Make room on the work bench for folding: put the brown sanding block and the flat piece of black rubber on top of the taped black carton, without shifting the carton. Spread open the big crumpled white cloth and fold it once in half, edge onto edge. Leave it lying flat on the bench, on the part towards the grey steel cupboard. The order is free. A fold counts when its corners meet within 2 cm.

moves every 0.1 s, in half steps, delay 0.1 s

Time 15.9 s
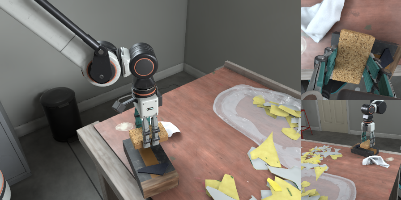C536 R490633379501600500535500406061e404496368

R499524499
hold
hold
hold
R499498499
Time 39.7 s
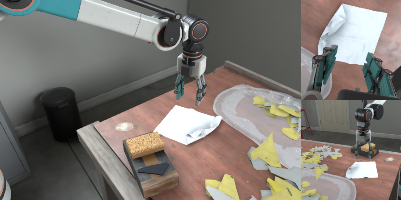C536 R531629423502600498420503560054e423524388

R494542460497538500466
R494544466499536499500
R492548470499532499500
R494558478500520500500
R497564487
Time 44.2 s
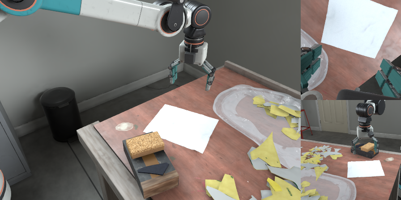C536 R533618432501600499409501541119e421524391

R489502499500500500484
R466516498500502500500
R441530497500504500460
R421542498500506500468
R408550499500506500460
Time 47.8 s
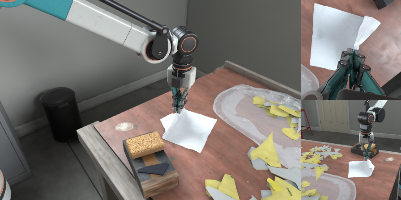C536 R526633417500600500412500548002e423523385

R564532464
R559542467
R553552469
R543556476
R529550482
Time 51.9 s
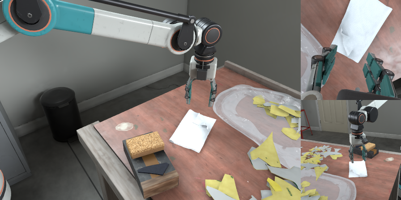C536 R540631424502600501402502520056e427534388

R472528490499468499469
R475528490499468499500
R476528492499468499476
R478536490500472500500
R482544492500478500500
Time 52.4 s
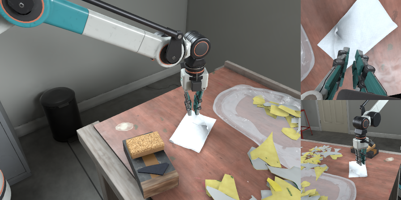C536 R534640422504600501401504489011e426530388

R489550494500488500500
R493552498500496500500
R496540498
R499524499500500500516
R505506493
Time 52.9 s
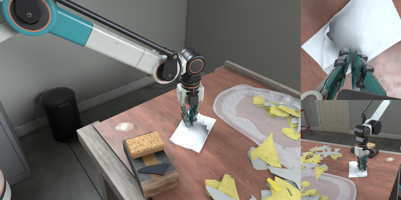C536 R532652421504600501401504484012e428536388

R510502491500500503532
R513504488
R512504487500500500520
R514504485
R514504485500500500520
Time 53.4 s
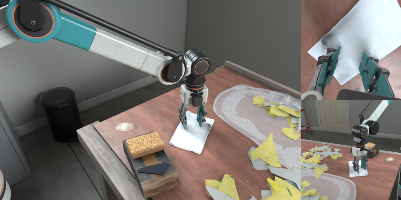C536 R536652419502600501401502484059e430540387

R514504485
R512504487499500499520
R512506487
R513508488500500497521
R513510488
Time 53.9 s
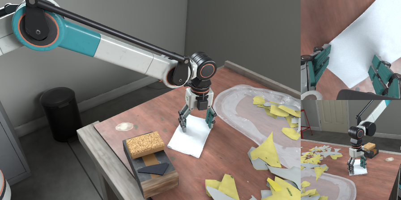C536 R540654416502600501401502484101e432545386

R512510489
R506506492
hold
hold
R502476496
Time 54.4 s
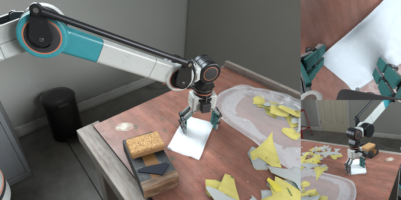C536 R541655415501600501401501484109e433548385

R500450497
R487432498500494497500
R477428499500486497504
R473440500501476499500
R473454500500468500507
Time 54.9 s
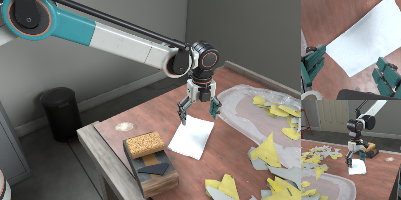C536 R538641414502600501404503473110e428533384

R472462498500464500500
R467462500500464500503
R465460499499466501500
R466460501499466501503
R469464501500466500500
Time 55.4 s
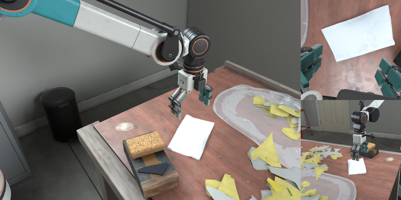C536 R530631414502600501418502443119e422521384

R472468498500470500500
R477474499499478501500
R485482498500486503500
R493490498501494501500
hold
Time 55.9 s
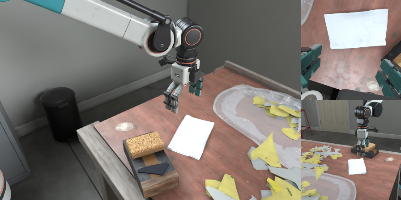C536 R525625414501600501430502428119e418515383

hold
R505512485500492500490
R512528468499482499471
R518544451499474499500
R522552443499470501467
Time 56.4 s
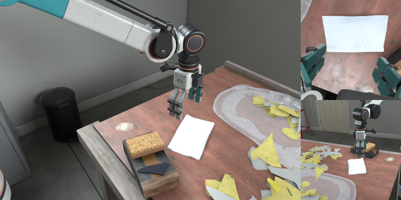C536 R527632408501600501440501420092e421519381

R523558445499470501500
R518562454499474501500
R509564471499484499500
R502562487
R499544496500500500500
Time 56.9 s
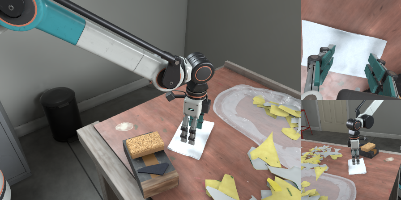C536 R532650399501600500456500410075e428531378

R500526497500502500500
R505510490500508500500
R512502481500516500500
R522502470500526500497
R528502465500532500509
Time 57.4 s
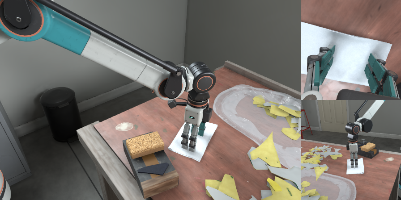C536 R534653395500600500446500416076e431535376

R532502464500532500500
R536502462499532499500
R547502466499532499500
R554502471500530500500
R547504477500524500500
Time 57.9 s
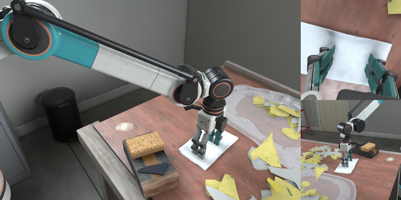C536 R546653386499600500424500435076e435547372

R532502485500518497500
R517502493
hold
hold
hold
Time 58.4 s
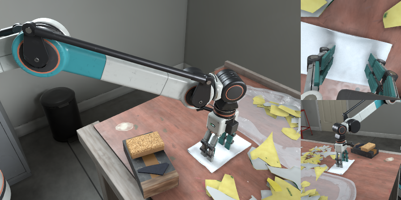C536 R551653384500600500419500441076e437553371

R500478500
R499450501500500500510
R491422514500500500508
R484408533500500500524
R477410550
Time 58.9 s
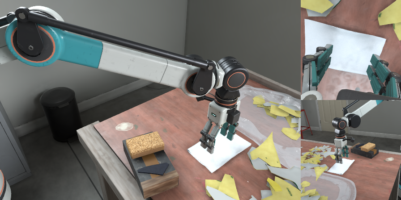C536 R550639388500600500419500442084e434542373

R477418558500500500530
R475424559
R475432557500500500514
R482446543
R487464528
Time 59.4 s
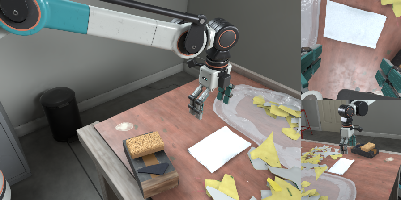C536 R544620403500600499419500442120e428530379

R492482512
hold
hold
hold
hold
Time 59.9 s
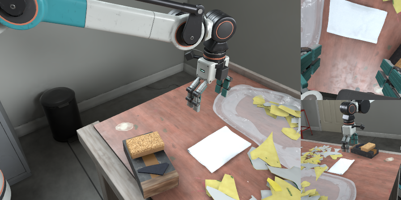C536 R543618405500600500419500442120e427529380

hold
hold
hold
hold
hold
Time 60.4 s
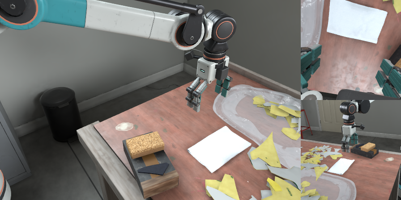C536 R543618405500600500419500442120e427529380

done
